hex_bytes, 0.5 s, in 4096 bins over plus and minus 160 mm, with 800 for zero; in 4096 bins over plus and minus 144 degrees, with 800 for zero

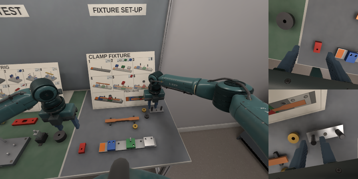R 112 531 470, 1 100 -1, 100 -1 10, 28. L -283 439 273, 0 100 0, 99 0 11, 60. Base. Head -6 40. Camera 583, 0 64 77, 100 0 0

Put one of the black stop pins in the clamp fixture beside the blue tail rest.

8057FB86C7FF807800FF9800800800800800800755800800800800800
